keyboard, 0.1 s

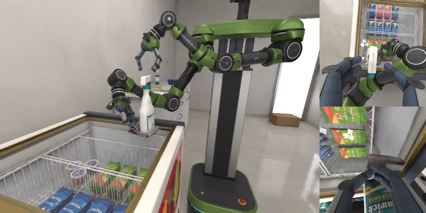R -137 273 690, 37 93 6, 14 -12 98, 0, tips 0 -6 145, 12 4 147, -12 5 147. L -58 4 722, -11 94 -32, -95 0 31, 50, tips 0 34 145, 12 -33 146, -12 -33 147. Camera 1163, 0 25 97, 100 -1 0

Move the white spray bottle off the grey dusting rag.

L> f2
